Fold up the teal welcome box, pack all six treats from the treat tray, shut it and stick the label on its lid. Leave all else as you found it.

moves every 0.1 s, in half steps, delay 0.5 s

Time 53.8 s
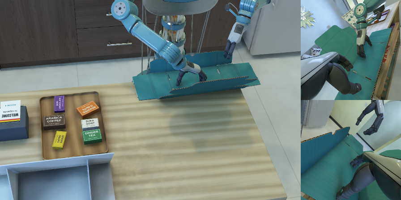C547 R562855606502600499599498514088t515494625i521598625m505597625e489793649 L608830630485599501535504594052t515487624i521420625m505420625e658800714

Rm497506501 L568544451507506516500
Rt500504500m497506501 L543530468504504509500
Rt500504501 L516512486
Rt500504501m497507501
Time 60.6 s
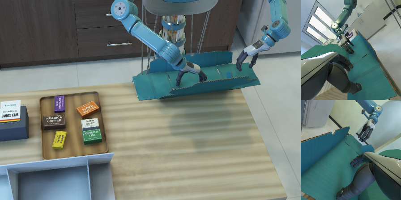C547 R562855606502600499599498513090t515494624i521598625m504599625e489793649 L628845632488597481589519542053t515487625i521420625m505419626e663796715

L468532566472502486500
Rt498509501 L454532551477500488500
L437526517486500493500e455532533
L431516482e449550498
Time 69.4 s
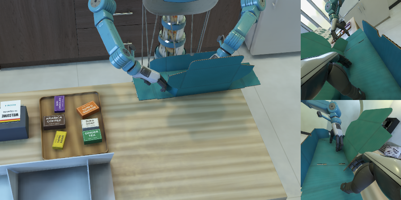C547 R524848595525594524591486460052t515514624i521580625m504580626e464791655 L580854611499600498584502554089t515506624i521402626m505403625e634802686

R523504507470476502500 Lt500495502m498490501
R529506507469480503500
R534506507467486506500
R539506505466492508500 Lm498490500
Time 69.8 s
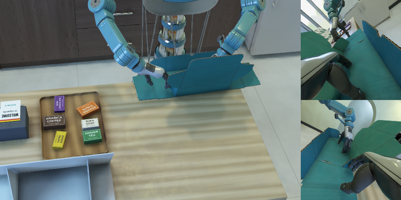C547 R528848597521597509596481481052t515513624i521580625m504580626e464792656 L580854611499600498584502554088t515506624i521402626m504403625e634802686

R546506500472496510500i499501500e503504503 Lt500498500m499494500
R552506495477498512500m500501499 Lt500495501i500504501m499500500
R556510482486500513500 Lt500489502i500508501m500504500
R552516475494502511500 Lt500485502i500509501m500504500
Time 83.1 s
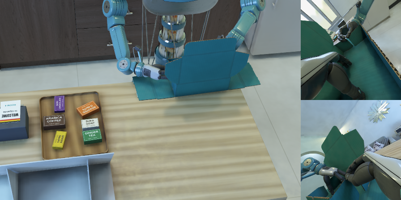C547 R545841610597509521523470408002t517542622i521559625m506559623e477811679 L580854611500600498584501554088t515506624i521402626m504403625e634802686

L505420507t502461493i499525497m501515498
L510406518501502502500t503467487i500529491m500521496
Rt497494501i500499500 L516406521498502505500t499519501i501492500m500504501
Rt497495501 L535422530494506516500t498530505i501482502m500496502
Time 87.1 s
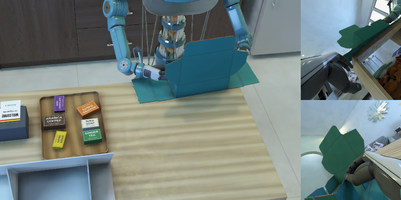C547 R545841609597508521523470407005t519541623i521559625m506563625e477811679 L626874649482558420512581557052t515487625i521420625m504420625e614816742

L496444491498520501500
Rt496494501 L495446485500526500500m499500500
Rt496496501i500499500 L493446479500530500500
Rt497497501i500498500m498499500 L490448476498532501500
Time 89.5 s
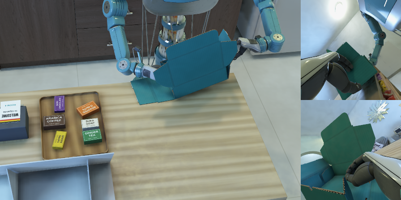C547 R545842609597509521522470407001t517543622i521555624m505563624e477812679 L601830626426564480562577518051t515487625i521420626m505421625e648805705

Rt499495501i500502500 L530508518499490503500
Rt499495502i500502501 L540508522500488504500
Rt500496501i500502501 L545508522500490504500
Rt500501500i500499500 L546510519498492505500m500498500e514494527
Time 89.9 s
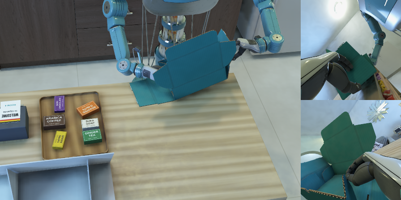C547 R545842609597509521522471407000t516544622i520555624m505563624e477811679 L601830626426565480562576518052t515487625i521420625m505420625e648805705

Rt500501499i500499499 L546514519496492506500e513494519
Rt500499500 L546520519496494506500m500499500
Ri500501501 L547524517499494507500
Rt500501500i500499500m499500500 L543528514499496507500m500501500
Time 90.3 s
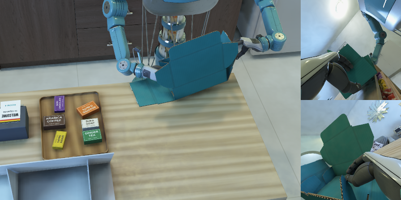C547 R545842609597509521523471407007t515539623i521557624m505563624e477812679 L607831629426563475559578521052t515487625i521420626m504419625e651805711

Rt501505499i500496499m499499500 L538530512498496505500
L535534511496496506500
Rt500502499i500499500 L531536510496494506500m500501500
Rt500498500i500502500m499501500 L518524505
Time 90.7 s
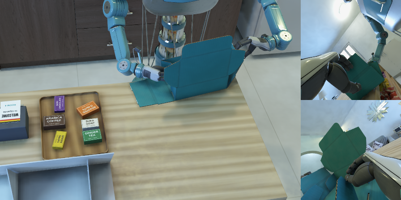C547 R545842609597509521523471407005t516539623i521556624m505563624e477811679 L617834633425559469555581522053t515487625i521420626m504418625e652804714

Rt499496501i500502501
Rt499495502i500503501
Rt500497501i500501500 L500502500
hold
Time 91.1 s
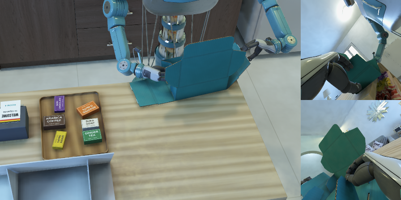C547 R545842609597509521523471407001t516543622i521554624m505562624e477811679 L625841636423554466549584522053t515487625i521420626m504419625e651804710

Rt500497501i500501501m499502501
R498498496t500498501i500501501
R500488489503498501500t500501500i500499500m499501500
R504480483505498502500t500500499i500499499
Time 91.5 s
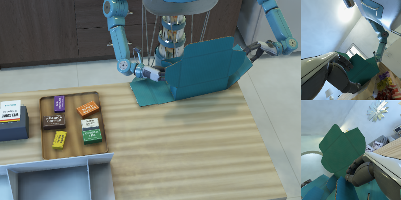C547 R545842609597509521523471407006t516539623i521557625m505563624e477811679 L627843636423553464549585522052t515487625i521420626m504419625e651804710

R507474477505498502500t500499500i500501500
R508472474504496500500
R509472470504496500500t499494502i500504501m500499501
R508476468505496502500t500496501i500502501m500497501
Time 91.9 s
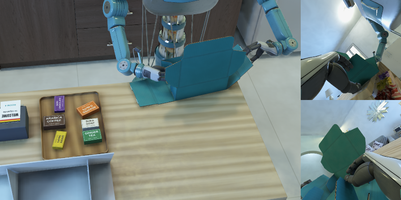C547 R545842609597509521523472407008t516538624i521558625m504564625e477811679 L627843636423553464549584522052t515487625i521420626m504419625e651804710

R507478471508494503500
R502476475508494503500t500499500
R496474480510494502500
R494476487510494502500
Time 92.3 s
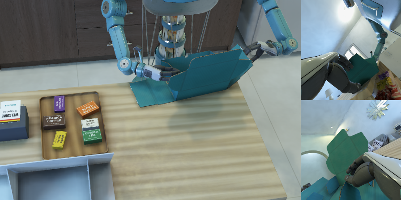C547 R546835603597509524526475407010t515536624i521559625m504564625e476809674 L627843636423554464549584522052t515487625i521420626m504420625e651804710

R492482492508494503500
R497488497505496502500
hold
hold
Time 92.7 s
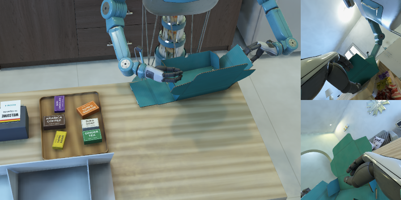C547 R547830598595509529530482406012t515533624i521560626m504561625e475806669 L627843636423554464549584522052t515487625i521420626m504420625e651804710

hold
hold
R498500501
hold
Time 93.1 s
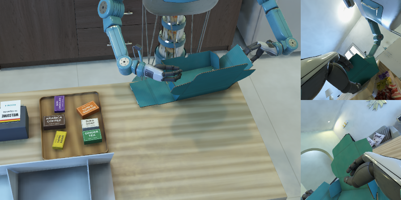C547 R546828597594509532533486407012t515533624i521560626m504561625e473805667 L627843636423554464549584522052t515487625i521420626m504420625e651804710

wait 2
R497500503t500496500i500504500m500503500
R494500507t500491500i500509500m500509500
R491502510503500501500t500486500i500514500m500514500
R492502512t500483500i500517500m500517500
R491502515503500501500t500482500i500518500m500517500
R489502516503500501500t500482500i500518500m500517500
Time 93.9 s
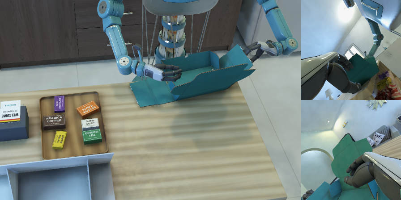C547 R546828597594509532533486407014t515532624i521561626m504561625e472805668 L627843636423553464549584522052t515487625i521420626m504420625e651804710

R489504514503498501500t500482500i500517500m500517500
R490506511503498501500t500482499i500515499m500518499
R492506508503500501500t500485499i500511499m500515500
R495508504i500509499
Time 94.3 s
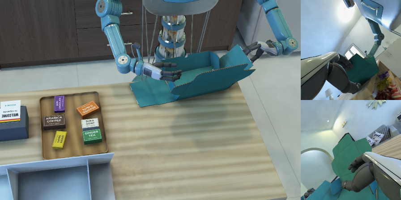C547 R544828600594509532533488406051t515514625i521580626m504580625e470805670 L627843636423553464549584522052t515487625i521420626m504420625e651804710

R499512503
R501514502t500498500
R500518500
R500524500
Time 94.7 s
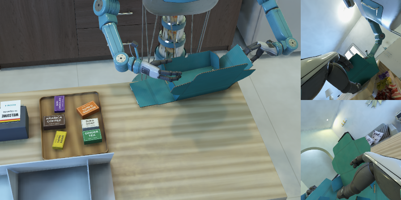C547 R542829603594509533534490406096t515491624i521603625m504604625e467805672 L627843636423554464549584522052t515487625i521420626m504420625e651804710

R500524500
R499520498
R499512498500500500500
hold
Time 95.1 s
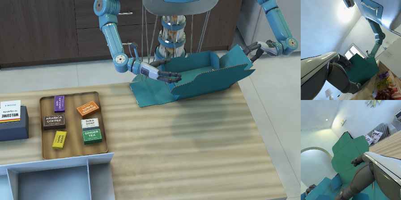C547 R541833603594509533533490406096t515488623i521605625m504606626e469806672 L627843636423554464549584522052t515487625i521420626m504420625e651804710

hold
R501512502500500500500t497507501i500497501m499498499
R501516502497500499500t497512501i500491501m499492500
R501516502495500498500t497514501i500488501m498488500
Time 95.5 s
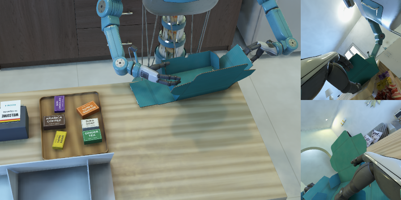C547 R541835602594509533533490406096t518488623i521605625m505606626e472806671 L627843636423554464549584522052t515487625i521420626m504420625e651804710

R502518504t496510499i500490499m498488500
R502518504497498499500t495509499i500491499m498488500
R502520504496498500500t494510499i500490499m498488500
R500522504495500498500t493512500i500487500m498488500
R498526505495500498500t493511500i500487500m498488500
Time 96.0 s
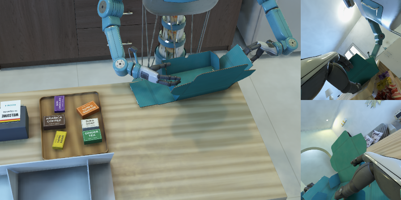C547 R542836602594509532533487407085t520499625i521597626m506601625e473806670 L627843636423554464549584522052t515487625i521420626m504420625e651804710

R498528505493500499500t493508500i500488500m498488500
R501528506493498499500t494501500i500488500m497488500
R501528506495498498500t494500500i500493500m497489500
R501524506497500499500i500496500m498496500
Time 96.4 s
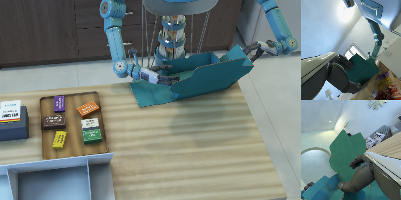C547 R542837602594509533534482408048t522519624i521582625m507583625e476806669 L627843636423553464549584522052t515487625i521420626m504420625e651804710

Rt494501500i500496499m498500500
R499522507t496514495i500487496m498496498
R500522504t498523490i499481493m498492497
Rt498512495i500488497m498495499
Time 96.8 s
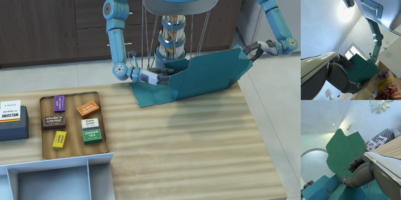C547 R542839602594509533534475409021t521533623i521568625m506569625e480805665 L627843636423553464549584522052t515487625i521420626m504420625e651804710

Rt497499500i500496499m499501501
Rt498494502i500499500m499503501
Rt498491503i500501501m499504502
Rt498491503i500503501m499504502
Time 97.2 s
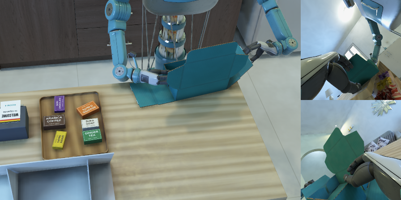C547 R542840603594509532533473410000t520547619i521557622m506558622e481805665 L627843636423553464549585522052t515487625i521420626m504420625e651804710

Rt498491503i500503501m499504502
Rt497491503i500503501m498504502
Rt497491503i500503501
Rt497491502m498505501
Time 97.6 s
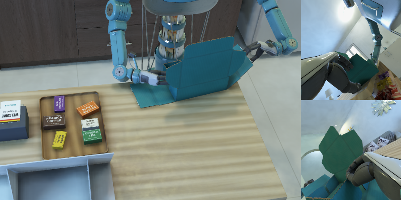C547 R542840603594509532533472410000t518544620i521557623m506558623e481805665 L627843636423553464549584522052t515487625i521420626m504420625e651804710

Rt497491502m499505501
Ri500501500
Rt496491502
Ri500501500 L491494495
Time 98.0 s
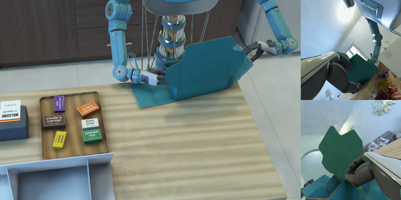C547 R542840603594508532533472410005t519541622i521561625m505559624e481805665 L627843636423553464549584522052t515487625i521420626m504420625e651804710

L475480489502498499500
L462470484
L460466483503502497500
L457468482502504495500
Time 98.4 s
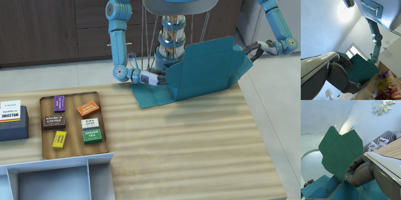C547 R542840603594508532533473410007t519540622i521563625m506560624e481805665 L627843636423553464549585522052t515487625i521420626m504420625e651804710

L455474478503506492500m501500500
L454478479503506492500e504498494
L452480480503506492500
L451484482503506492500
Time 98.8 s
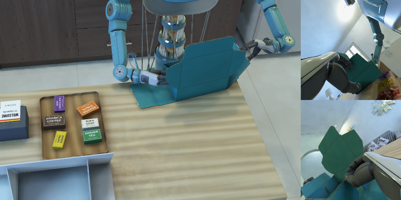C547 R542840603594508532533473410007t520539622i521563625m506560624e482805665 L620837634424555465550584523052t515487625i521420626m504420625e651805714

Rt496491502 L450488480505508491500
L451496478503506492500m500498500
L449504474502504495500
L458510479m499497500
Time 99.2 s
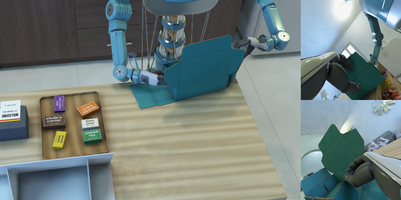C547 R542840603594508532533473410008t520539622i521563625m506560624e481805665 L611832630426560469556580523052t515487625i521420626m505421625e651805714

L477506486
Li500498500
hold
Li500497500m499496501
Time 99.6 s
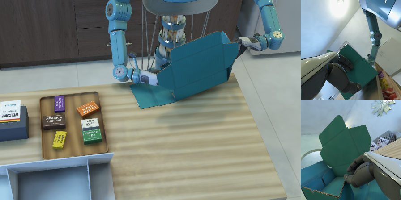C547 R542840602594508532533472410010t520538622i521563625m506563624e481805665 L600831626428564474560577522051t515487625i521421626m505421625e649806710

Rt495492502 L498506496
Ri500501500m498502500 L512508501i500496500
Rt495490502i500503500m498503500 L526508508m500496501
Rt495489503i500504501m498504501 L534508513500498500500
Rt494488502i500503500m498505501 L536506517499496503500i500499500m500497500
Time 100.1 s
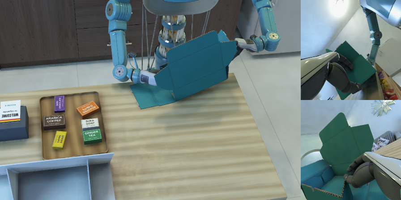C547 R542840602594508532533472410011t520538622i521563625m506563625e481805665 L599831626428564474560577522051t515487625i521421625m504421625e647806708

Rt493486503m499506502 L537504514498496505500i500501500
Rt492484503m498507502 L536504513498496505500i500502500m500499500
R496514502501498502500t491482503 L537508510499494507500e510496513
R496514502496498500500t490481502m498506501 L535512511497494508500m500501500
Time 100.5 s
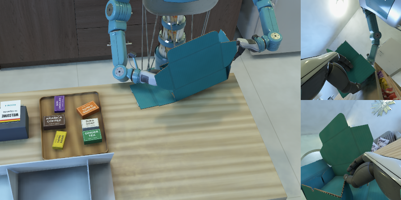C547 R542840602594508532533472410013t521537622i521567626m506563624e481805665 L604832628428564473560577522054t515487625i521418625m504418626e649806710

R496516500491500500500t489480502m498505501 L535514511497494508500
R496516500491500500500t488480502m497504501 L531512510498496505500m500501499
R496516502491500500500t487479501 L518508507499498503500
R498516505493498499500t487478501m497501500e542460447 L507504501
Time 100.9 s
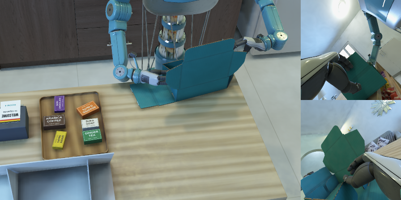C547 R542840602594508532533471410018t520534623i521567625m506567625e482805665 L612833631426560469555580523053t515487625i521419625m504417626e651805713

Rt487477501e535466454
R497514508t487476501m498500499 Lm501500500
Rt488476501m498499499
R493516510t493484502m499500500
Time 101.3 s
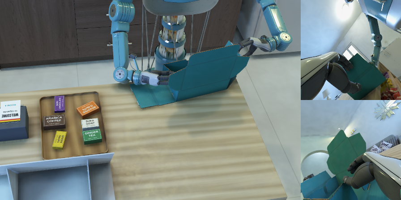C547 R543840601595508531531462413021t518532623i521567625m504570626e486802659 L617835633425556466551583523052t515487625i521420625m504419625e651805715

Rt499500500i500497499m500497499e494506507
Rt500508498i500493498m500495499
Rt500511497i500491498m500494498 Lm499501501
Rt500506498i500495499
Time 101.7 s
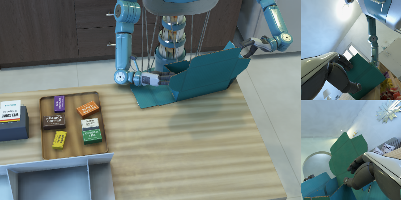C547 R543839601595507531531460414024t515529623i521567625m504569625e491797653 L617835633425556466551583523052t515487625i521420625m505419625e651805715

Rt500500501i500500501m500499500
Rt499494502i500503501m499501501
Rt499492502i500504501m499502501 L498502496
Rt498491502i500504501m499502501 L498502495m500499500
